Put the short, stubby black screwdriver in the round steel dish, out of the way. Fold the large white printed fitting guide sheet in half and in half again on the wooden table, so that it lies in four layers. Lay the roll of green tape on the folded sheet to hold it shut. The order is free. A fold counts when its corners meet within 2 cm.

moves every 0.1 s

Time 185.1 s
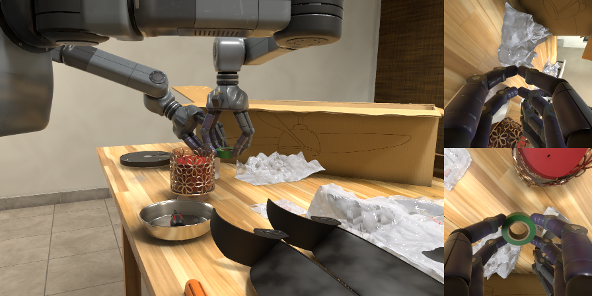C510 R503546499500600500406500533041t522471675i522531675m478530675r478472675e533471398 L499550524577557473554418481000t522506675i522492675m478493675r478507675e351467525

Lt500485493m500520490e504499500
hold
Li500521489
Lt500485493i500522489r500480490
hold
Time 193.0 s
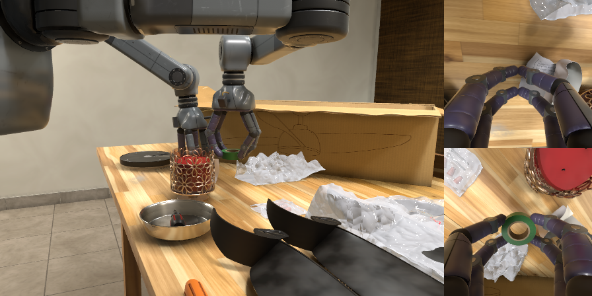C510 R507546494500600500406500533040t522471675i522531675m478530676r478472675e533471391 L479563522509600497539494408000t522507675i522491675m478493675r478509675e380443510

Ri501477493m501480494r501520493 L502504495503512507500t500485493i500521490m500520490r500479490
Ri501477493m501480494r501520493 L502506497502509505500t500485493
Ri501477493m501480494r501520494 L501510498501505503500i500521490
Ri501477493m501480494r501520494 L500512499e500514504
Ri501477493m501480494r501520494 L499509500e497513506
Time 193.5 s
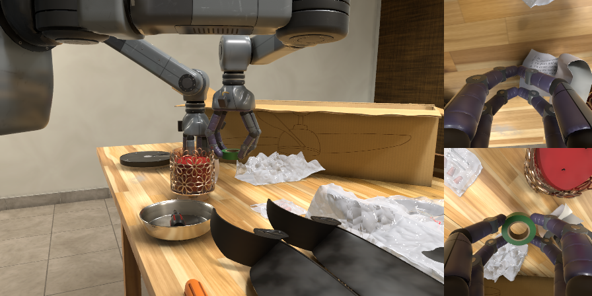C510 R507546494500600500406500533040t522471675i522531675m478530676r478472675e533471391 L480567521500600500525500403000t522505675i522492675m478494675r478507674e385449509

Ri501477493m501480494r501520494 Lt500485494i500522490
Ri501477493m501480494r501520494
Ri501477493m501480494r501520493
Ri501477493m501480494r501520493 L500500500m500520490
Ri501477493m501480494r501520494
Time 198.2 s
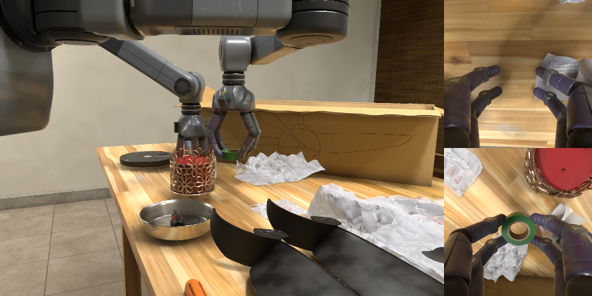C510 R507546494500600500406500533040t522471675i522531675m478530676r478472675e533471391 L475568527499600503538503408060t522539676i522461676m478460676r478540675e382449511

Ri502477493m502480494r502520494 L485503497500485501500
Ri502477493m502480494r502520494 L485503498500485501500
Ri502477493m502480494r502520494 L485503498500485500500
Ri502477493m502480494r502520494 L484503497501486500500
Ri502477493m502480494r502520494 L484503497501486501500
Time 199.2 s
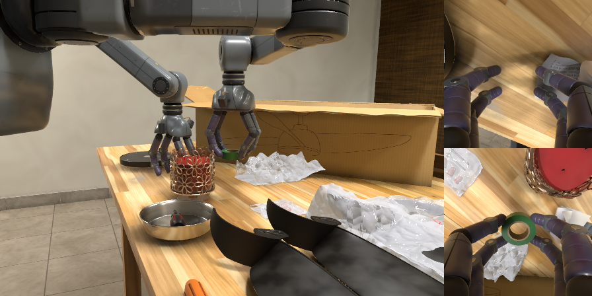C510 R507546493500600500406500533040t522471675i522531675m478530676r478472675e533471391 L461568524498600502582503443060t522539676i522461676m478460676r478541676e374440512

Ri502477493m502480494r502520494 L487503494500486501500
Ri502477493m502480494r502520494 L487503494500485501500
Ri502477493m502480494r502520494 L488503494500485501500r500499500
Ri502477493m502480494r502520494 L489502494501486501500
Ri502477493m502480494r502520494 L490502495501489502500r500498500
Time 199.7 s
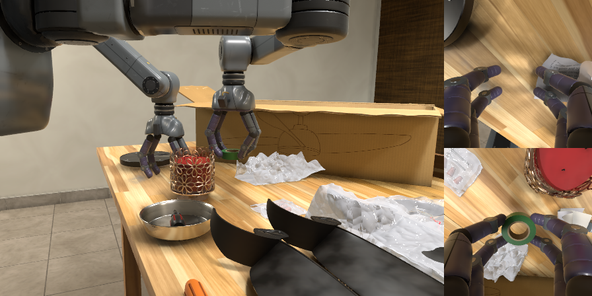C510 R507546493500600500406500533040t522471675i522531675m478530676r478472675e533471391 L455568521498600501595503468060t522539676i522461676m478460676r478540676e372435512

Ri502477493m502480494r502520494 L492502496500492502500
Ri502477493m502480494r502520494 L495502498500495501500
Ri502477493m502480494r502520494
Ri502477493m502480494r502520494
Ri502477493m502480494r502520494
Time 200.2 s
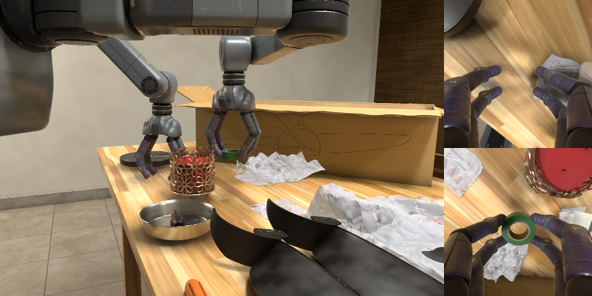C510 R507546493500600500406500533040t522471675i522531675m478530676r478472675e533471391 L454568520497600501596503473060t522539676i522461676m478460676r478540676e374431508

Ri502477493m502480494r502520494 Le510494491
Ri502477493m502480494r502520494 L498499500
Ri502477493m502480494r502520494 L497495500
Ri502477493m502480494r502520494 L494491502499501496500
Ri502477493m502480494r502520494 L488489504498503491500t500503500i500497500m500498500r500503499
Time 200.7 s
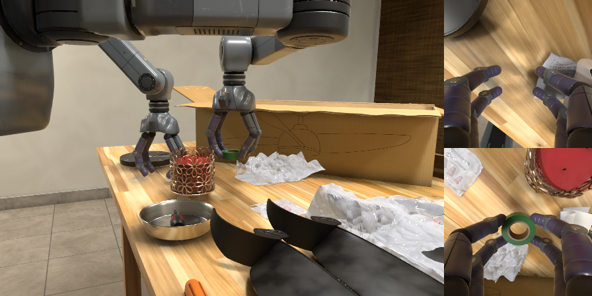C510 R507546494500600500406500533040t522471675i522531675m478530676r478472675e533471391 L452565521501600500596499472060t522539676i522461676m478460676r478539676e373427506

Ri502477493m502480494r502520494 L486489505497503489500t500511500i500489500m500489500r500512499
Ri502477493m502480494r502520494 L489490504497503488500t500515500i500485500m500485500r500516500
R500503502502499503500i502477493m502480494r502520494 L498492505496502487500
R499507505503498506500i502477493m502480494r502520494 L507492507494501485500
R499509506504497508500i502477493m502480494r502520494 L511493508493500483500m500498500r500502500
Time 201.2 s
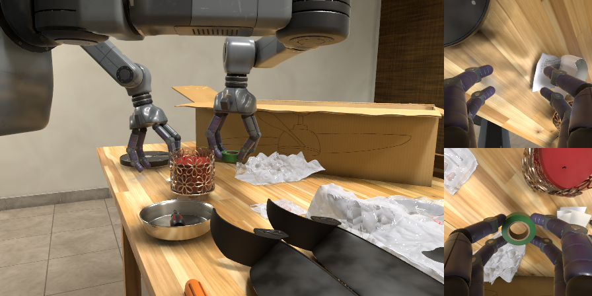C510 R506548495494600503405493531040t522472675i522531675m478530676r478472676e533472390 L451560523527596492591472470090t522554676i522446676m478446676r478554676e354425513

R498509508505497509500i502477493m502480494r502520494 L511493509493500483500
R497510508506497509500i502477493m502480494r502520494 L512493509494500482500
R497512507506497509500i502477493m502480494r502520493 L513493509494499482500
R497515507506498508500i502477493m502480494r502520493 L515494509494499482500
R495516507505499507500i502477493m502480494r502520494 L515495510494498482500
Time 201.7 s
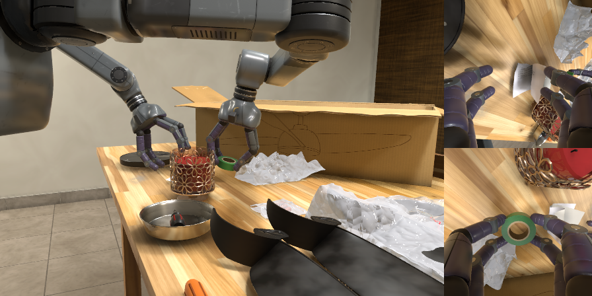C510 R504555500478597512406475525040t522472675i522531675m478530676r478472675e533474388 L460556528557580482576440475090t522555676i522445676m478446676r478554676e336440522

R493517506504499505500i502477493m502480494r502520494 L515495509494497482500
R492516506504499504500i502477493m502480494r502520494 L515495509495497482500
R492516505504500504500i502477493m502480494r502520494 L519498506496498486500
R493514504504500504500i502477493m502480494r502520494 L525501500497499491500e506524504
R497510502i502477493m502480494r502520494 L527502497
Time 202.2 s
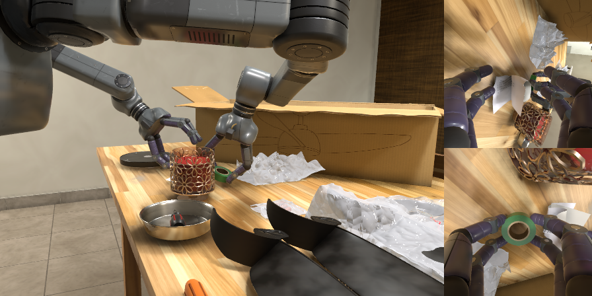C510 R500563503470594518408466522040t522472675i522531675m478530676r478472676e533477388 L472554531575563479560422483090t522555676i522445676m478446676r478554676e328460526

Ri502477493m502480494r502520494 L524503495
Ri502477493m502480493r502520493 L514502496500499499500
Ri502477493m502480493r502520493 L504500498
Ri502477493m502480494r502520493
Ri502478493m502480494r502520493
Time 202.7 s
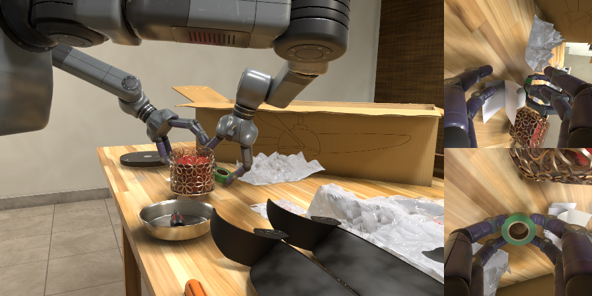C510 R500564503470594518408466522040t522471675i522531675m478530675r478472675e532477388 L477555530576562479560422484090t522555676i522445676m478446676r478554676e334461526

R500500500i502478493m502480494r502520493
Ri502477493m502480494r502520493 L502502499501500500500
Ri502477493m502480494r502520494 L504504498
Ri502477493m502480494r502520494 L504506498502500499500
Ri502478493m502480494r502520493 L502507499503500499500
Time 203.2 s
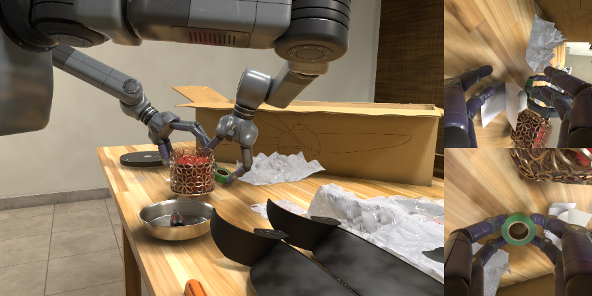C510 R500564503470594518408466522040t522471675i522531675m478530675r478472675e533477388 L478557529576562481559422481090t522555676i522445676m478446676r478554676e336461526

Ri502478493m502480494r502520493 L500506499
Ri502478493m502480494r502520493 L500505499
Ri502477493m502480494r502520493 L500504500
Ri502477493m502480494r502520493
Ri502477493m502480494r502520494
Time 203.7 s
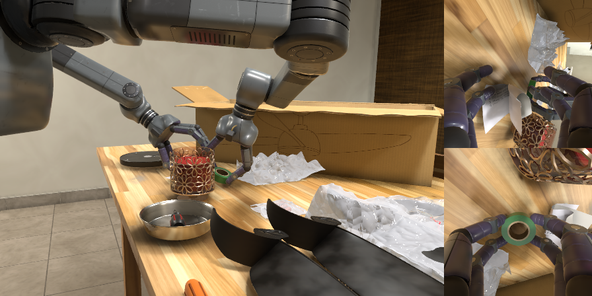C510 R500564503470594518408466522040t522471675i522531675m478530675r478472675e532477388 L479559529576562481559422481090t522555676i522445676m478447676r478554676e337461526

Ri502478493m502480494r502520494 Lm500498500
Ri502478493m502480494r502520493
Ri502477493m502480494r502520493
Ri502477493m502480494r502520493
Ri502477493m502480494r502520493 Lm500497500
Ri502478493m502480494r502520493
Ri502478493m502481494r502520494
Ri502477493m502480494r502520494
Ri502477493m502480494r502520493 Lm500496501
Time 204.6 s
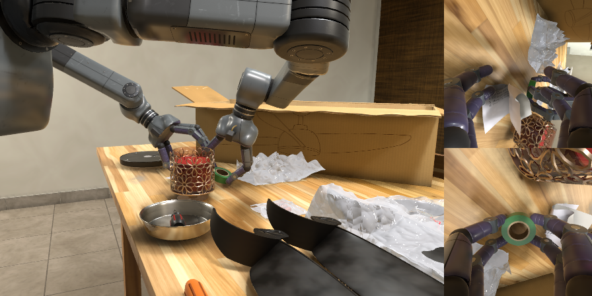C510 R500564503470594518408466522040t522471675i522531675m478530675r478472675e532477388 L479559529576562481559422481090t522555676i522445676m478447676r478554676e337461526

Ri502477493m502480494r502520493
R498500501i502478493m502481494r502520493
R492500502501500500500i502478493m502481494r502520493 Lm500496500
R486499504i502477493m502480494r502520494
R484499504501500500500i502477493m502480494r502520494
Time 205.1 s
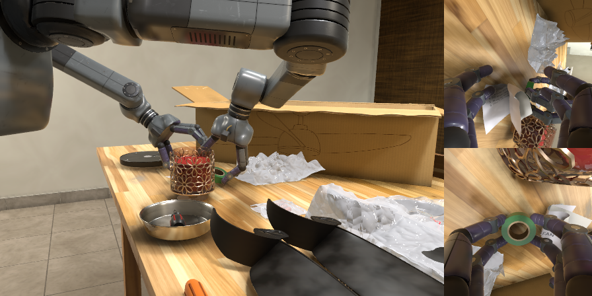C510 R496563504470593519408466521040t522471675i522531675m478530675r478472675e533477389 L479559529576562481559422481090t522555676i522445676m478446676r478554676e337461526

R485500505i502477493m502480494r502520494e501496506
R487500504500500499500r500521493e501496506 Lm500495499
R488498504
R487500503500500498500
R488500503500500498500
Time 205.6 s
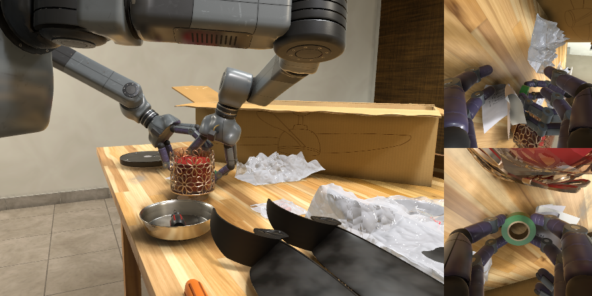C510 R488564506472594520408468521040t522471675i522531675m478530675r478472675e533477393 L479559529576562481559422481090t522555676i522445676m478446676r478554676e337461526

R488499503 Lm500495500
R488499503499500499500
R489499503499500498500
R491499503500500498500
R495500502
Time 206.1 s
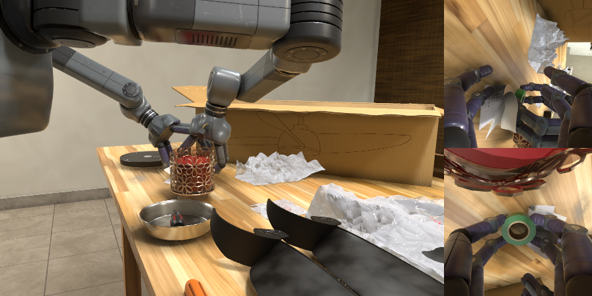C510 R483563508475595519407471522040t522471675i522531675m478530675r478472675e533477397 L479559529576562481559422481090t522555676i522445676m478446676r478554676e337461526

hold
R500500500
hold
Lm500495501
R499500500
R495499501499501497500 Lm500494501
R490498503498501495500 Lm500494500
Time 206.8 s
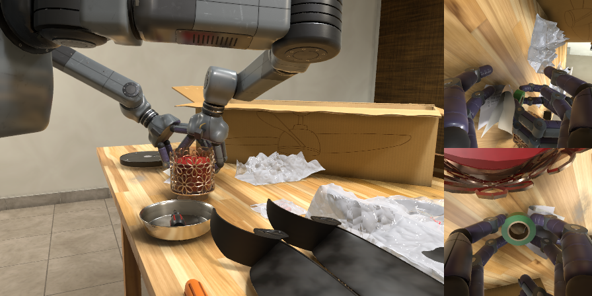C510 R481563508477596519406474523040t522471675i522531675m478530675r478472675e533477398 L479558529576562482559422481090t522555676i522445676m478445676r478554676e337461526

R488498503498500495500
R489498502499500495500
R489498503499501495500
R489499503499501495500 L500501499
R488500503499501495500
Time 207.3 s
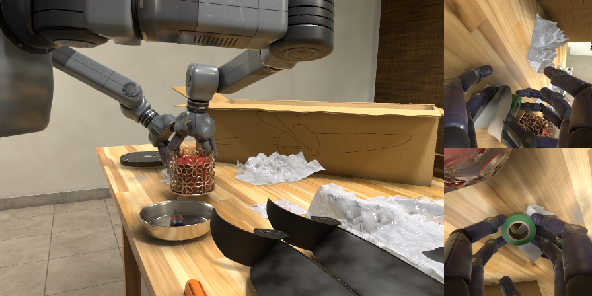C510 R475562509487598517405483524040t522471675i522531675m478530675r478472675e532476406 L479558529576562481559422481090t522555676i522445676m478445676r478554676e337461526

R488500503499501495500
R487499503499500494500
R487499503500500495500 Lm500495499
R487500503500501496500
R487501502
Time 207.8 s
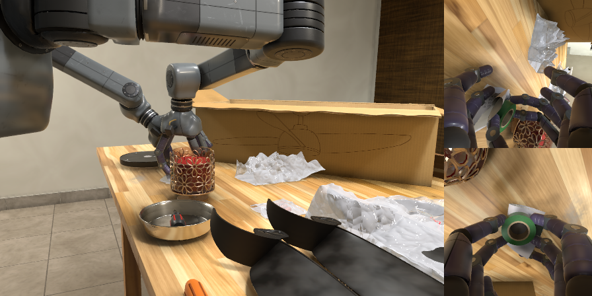C510 R469562511496599516404492526040t522471675i522531675m478530675r478472675e530475414 L479559529576562481559422481090t522555676i522445676m478445676r478554676e337461526

R487502502500500498500
R489502502
R494501502
R498500501
Lm500495500
hold
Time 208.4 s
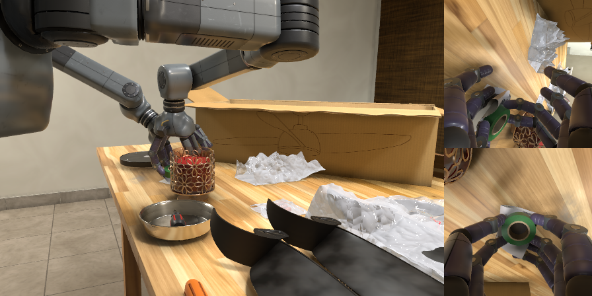C510 R465563512497599516404493526040t522471675i522531675m478530675r478472675e529476418 L479559529576562481559422481090t522555676i522445676m478445675r478554676e337461526

hold
R499499501501500502500 L499501500499500498500
R498499501501500504500 L499500500499500497500m500495501
R497501501501499503500 L498500500499500497500
R496503502501499502500 L499500500499500496500
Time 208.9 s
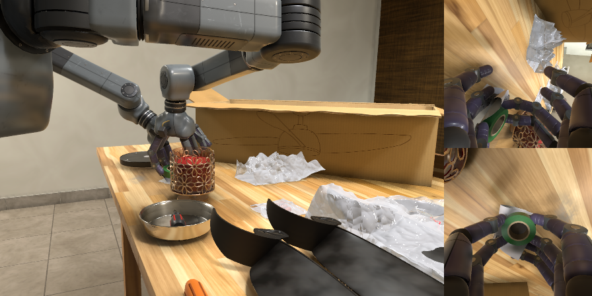C510 R464563512493598517404489525040t522471675i522531675m478530675r478472675e530476417 L478558529578559481556419482090t522555676i522445676m478444676r478554676e334464526

R497504502500500500500
R498505501 L499501500
R499504500 L499499501499501500500
R500503500 L497497503
L493497507498500501500m500497499
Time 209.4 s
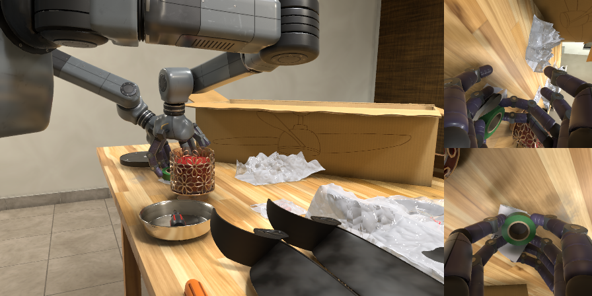C510 R463565513493598517404489525040t522471675i522531675m478530675r478472675e529477418 L477557530579558479556419483090t522555676i522445676m478442677r478554676e331468526

L489497510498500502500t500495500i500505500m500502499r500495500
R500500500499500499500 L486495513500500502500
R500501500497500498500 L485493513501500502500t500495500i500505500m500505500
R499501501495501498500 L486493512t500495500i500505500m500505500r500495500
R499502502494501498500 L488493512t500495500i500505500m500505500r500495500
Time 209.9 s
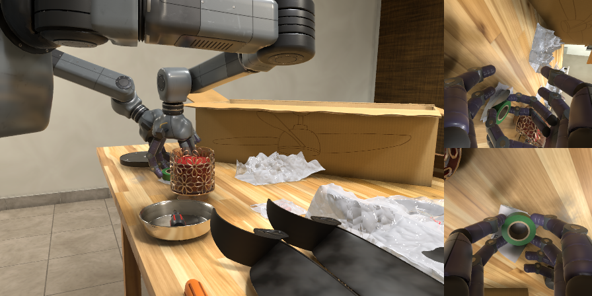C510 R463565513496599512404493526040t522471675i522531675m478530675r478472675e528477422 L469554537577561479558420484077t522548676i522452676m478447676r478549676e325468526

R499502503493500498500 L490494510t500495500i500505500m500505500r500495500
R500503503493500498500 L493495507t500495500i500505500m500505500r500495500
R500503502494500498500 L496497504t500495500i500505500m500505500r500495500
R499503501495500498500 L498499502t500495500i500505500m500505500r500495500
R500503501 Lt500495500i500505500m500505500r500495500e501497500
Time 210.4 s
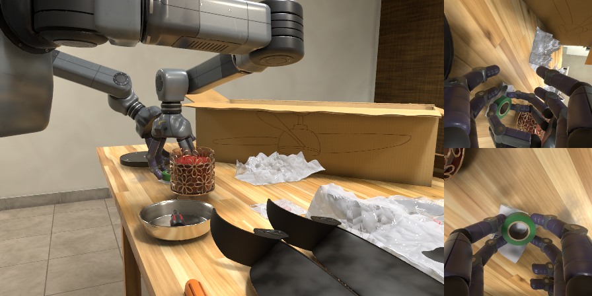C510 R463566514500600501404499527040t522471675i522531675m478530675r478472675e525477430 L466553539577561479558420483063t522540676i522459676m478454676r478541676e321468525

R500503500499500499500 L500500500t500495500i500505500m500505500r500495500
R500503500 Lt500495500i500505500m500505500r500495500
Lt500495500i500505500m500505500r500494500
Lt500495500i500505500m500505500r500494500
Lt500495500i500505500m500505500r500494500
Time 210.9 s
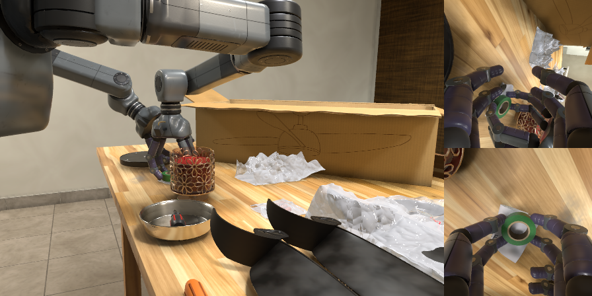C510 R463567514500600500404500527040t522471675i522531675m478530675r478472675e525477431 L466553539577561479558420483048t522532676i522466676m478461676r478534676e321467525

Lt500495500i500505500m500505500r500494500
Lt500495500i500505500m500505500r500494500
Lt500495500i500505500m500505500r500494500
Lt500495500i500505500m500505500r500494500
Lt500495500i500505500m500505500r500494500
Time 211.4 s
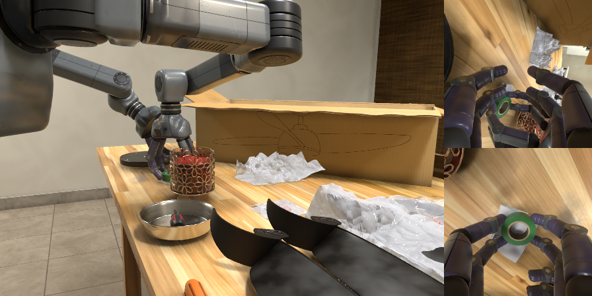C510 R463567514500600500404500527040t522471675i522531675m478530675r478472675e525477431 L466553539577561479558420483033t522525676i522473676m478468676r478525676e321467525

Lt500495500i500505500m500505500r500494500
Lt500495500i500505500m500505500r500494500
Lt500495500i500505500m500505500r500494500
Lt500495500i500505500m500505500r500494500
Lt500495500i500505500m500505500r500494500
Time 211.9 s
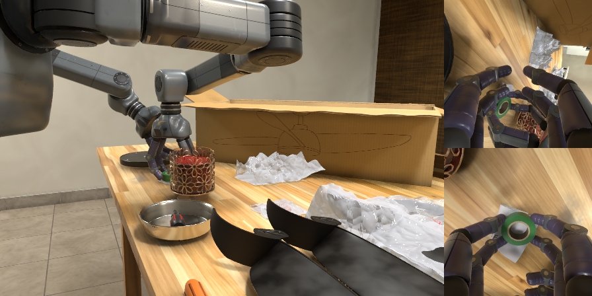C510 R463567514500600500404500527040t522471675i522531675m478530675r478472675e525477431 L466553539577561479558420483018t522517676i522480676m478475676r478516676e321467525

Lt500496500i500505500m500505500r500494499
Lt500496500i500505500m500505500r500494499
Lt500496500i500505500m500505500r500494500
Lt500496500i500505500m500505500
Lt500496500i500505500m500505500r500495500
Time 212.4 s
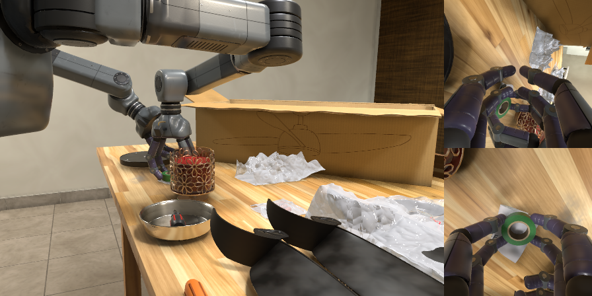C510 R463567514500600500404500527040t522471675i522531675m478530675r478472675e525477431 L466553539577561479558420483004t522510676i522487676m478483676r478508676e321467525

Lt500496500i500505500m500505500
Lt500496500i500505500m500505500
Li500505500m500505500
Lm500505500
Lm500505500
Lm500506500
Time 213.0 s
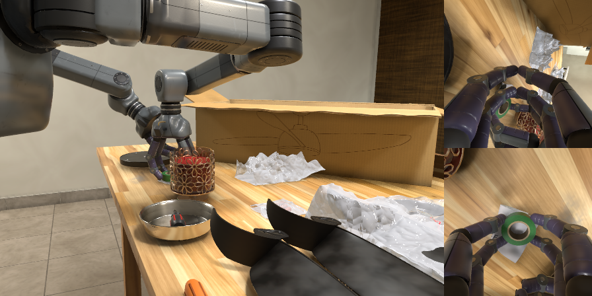C510 R463567514500600500404500527040t522471675i522531675m478530675r478472675e525477431 L466553539577561479558420483000t522508676i522491677m478490677r478507676e321467525

Lt500497499i500505498m500503499r500497499
Lt500495498i500508497m500505497r500494498
Lm500504497
hold
Lm500505498r500495498
hold
Lt500496498i500506497m500505498
hold
hold
Lr500496498
Lt500497498
Lm500504498
Li500505498
hold
hold
hold
Lt500497499
hold
Li500504498r500497498
Lt500497498
hold
hold
Lt500498499
hold
hold
hold
Lm500503499
hold
hold
hold
hold
Li500503499
hold
hold
Li500503498
hold
hold
Lt500498499
hold
hold
hold
hold
Lr500497499
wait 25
R499502499500498501500
R498502499500497501500
